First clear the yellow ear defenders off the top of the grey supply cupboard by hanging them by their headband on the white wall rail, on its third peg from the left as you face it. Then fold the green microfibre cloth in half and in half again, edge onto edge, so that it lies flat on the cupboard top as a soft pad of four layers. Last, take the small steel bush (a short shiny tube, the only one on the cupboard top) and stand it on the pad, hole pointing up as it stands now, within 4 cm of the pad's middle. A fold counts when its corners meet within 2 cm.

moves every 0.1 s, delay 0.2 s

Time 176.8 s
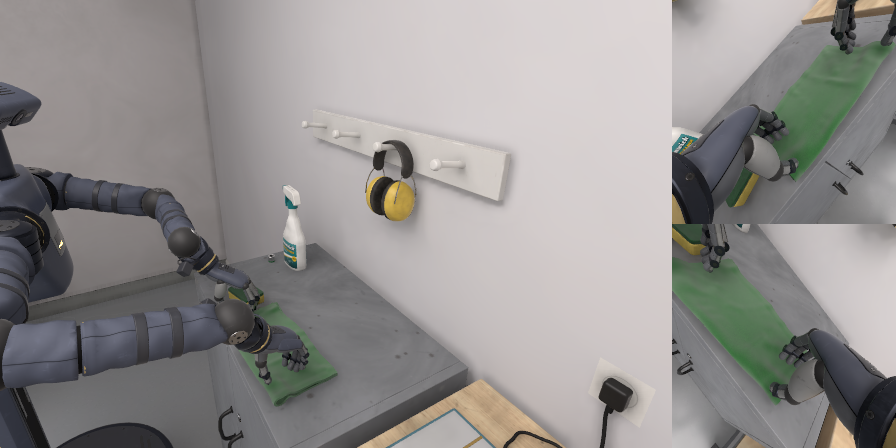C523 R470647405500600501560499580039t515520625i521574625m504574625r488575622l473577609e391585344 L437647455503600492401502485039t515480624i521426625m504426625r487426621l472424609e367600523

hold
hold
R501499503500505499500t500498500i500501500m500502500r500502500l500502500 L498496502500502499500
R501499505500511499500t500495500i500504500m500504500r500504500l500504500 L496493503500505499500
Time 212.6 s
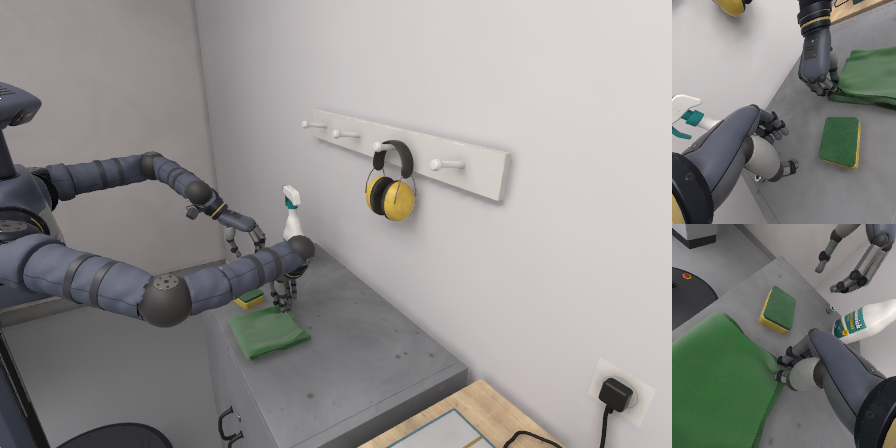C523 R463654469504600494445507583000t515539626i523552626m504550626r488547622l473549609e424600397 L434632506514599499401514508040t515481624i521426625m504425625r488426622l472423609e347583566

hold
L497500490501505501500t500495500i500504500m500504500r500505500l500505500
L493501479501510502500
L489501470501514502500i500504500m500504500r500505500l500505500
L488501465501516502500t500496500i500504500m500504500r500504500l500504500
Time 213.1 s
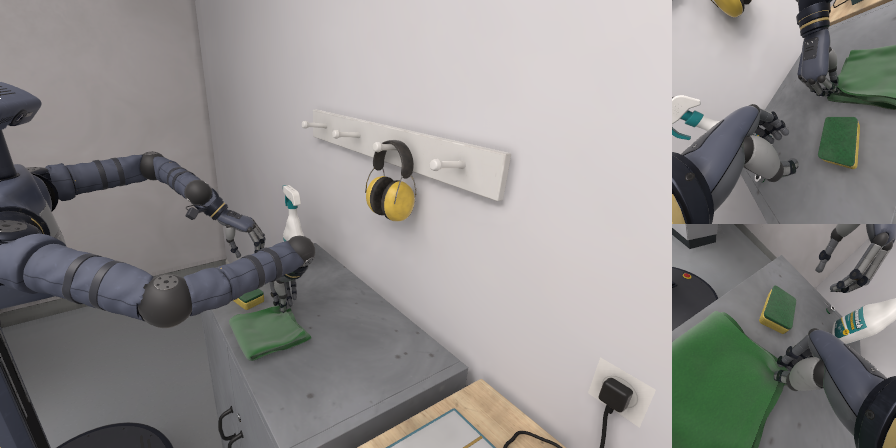C523 R463654469504600494445507583000t515539626i523552626m504550626r488547622l473549609e424600397 L434633505513599499401513510038t515480624i521426625m504426625r488427622l472424609e347583566

L489502461501518503500i500504500m500504500
L491505459501519503500t500499500i500500501m500499500
L497508459500519503500t500494499i500502500m500501500e517502479
L504511459500519503500t500499500i500501500m500500501e519503474
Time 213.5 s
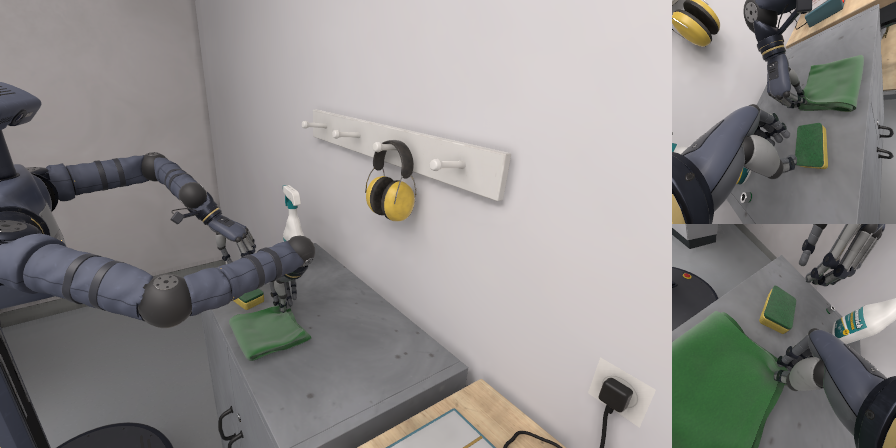C523 R463654469504600494445507583000t515539626i523552626m504550626r488547622l473549609e424600397 L429633490509600499406509533027t515474624i521432625m504432625r488433622l472430609e351583562

L511514461501519503500t500495499i500503499m500502500
R500501500 L515517462501518503500t500501500i500501500m500499500
L518517461500512501500t500502500m500501500
L519519460500505500500m500501500e515524459
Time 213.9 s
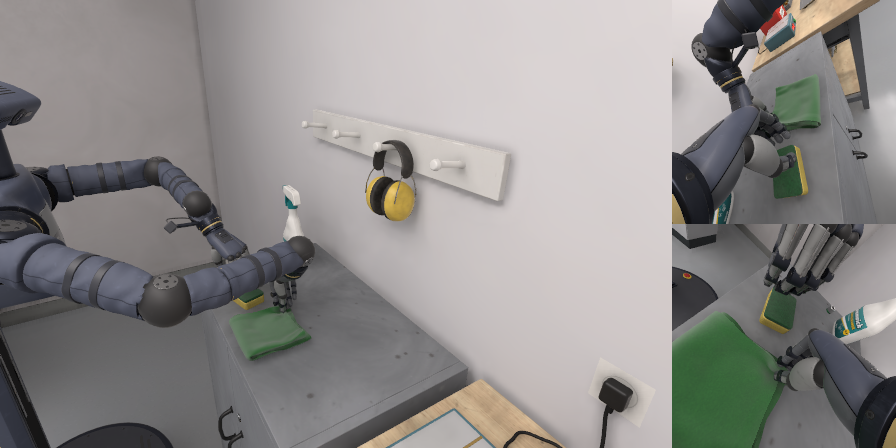C523 R463654469504600494445507583000t515539626i523552626m504550626r488547622l473549609e424600397 L430638473504600498419504558023t515471624i521433625m504432625r488433622l472431609e359584551

L520518461e513523456
L519516465
L516517474
L511519484
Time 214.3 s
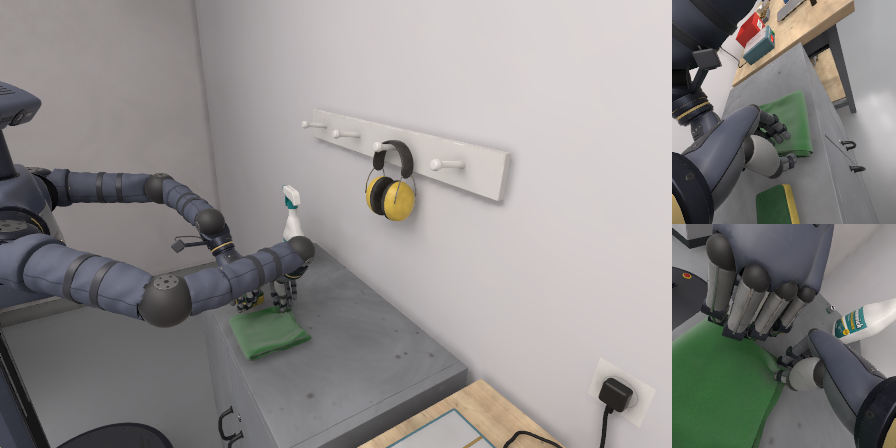C523 R463654469504600494445507583000t515539626i523552626m504550626r488547622l473549609e424600397 L438646456501600498426502567024t515473624i521434625m504433625r488433622l472431609e366593533

L505518493
L501514499
L500508501t500498500i500502500r500506500l500506500
Lt501494499i500504499m500501500
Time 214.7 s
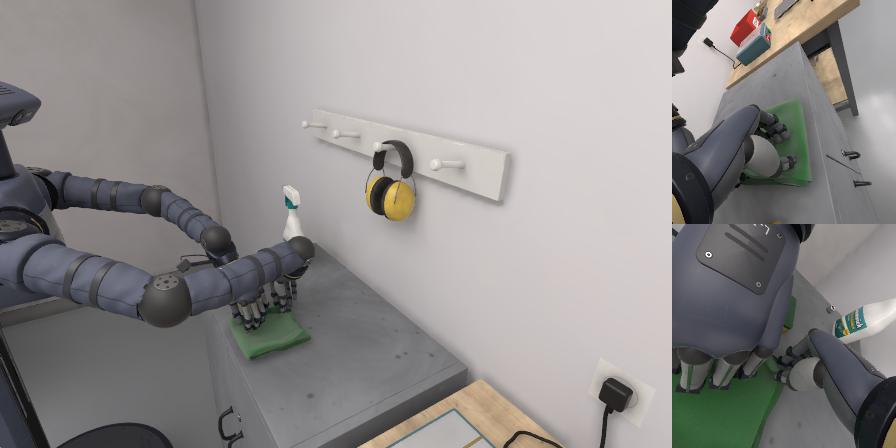C523 R463654469504600494445507583000t515539626i523552626m504550626r488547622l473549609e424600397 L443653448502600498425502566024t515473624i521434625m504433625r488433622l472431609e368598521

hold
Lm500502500l501502500
Lt500499500i500501500m500501500r500501500l500502500
R500499500 Lt500501500r500501500
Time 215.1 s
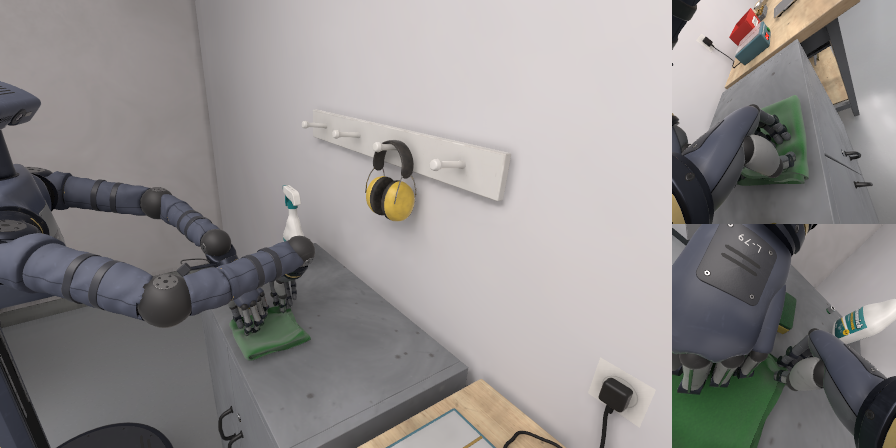C523 R463654469504600494445507583000t515539626i523552626m504550626r488547622l473549609e424600397 L443655448502600498425503566019t516469623i521437625m504434625r488438622l472436609e368599521

R500498500 Ll500501500
R501497500 Lr500502500
R501497499 Lt499502501i500499500
R502497498
